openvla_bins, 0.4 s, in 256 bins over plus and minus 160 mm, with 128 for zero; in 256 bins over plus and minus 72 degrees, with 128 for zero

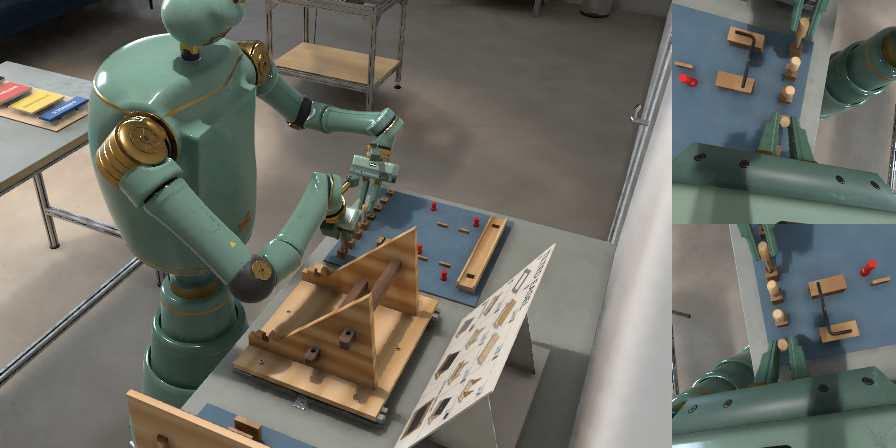R 15 27 1681, 19 46 86, 90 26 -34, 14. L 76 -46 1791, -23 97 11, -90 -25 34, 14. Base. Camera 1037, 2 -82 -56

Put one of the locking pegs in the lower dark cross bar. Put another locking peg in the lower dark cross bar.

128 109 115 128 128 128 1 129 108 114 128 128 128 0 128 128 128
